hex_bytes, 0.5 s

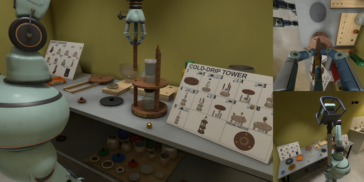R -5 120 1046, 0 100 1, 89 0 45, 14, tips 0 -16 145, 12 7 145, -14 7 145. Base. Camera 473, 0 34 94, 100 0 0

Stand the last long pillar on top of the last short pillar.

6EE7788A6800800800FFE800800800800800800800800800800800800
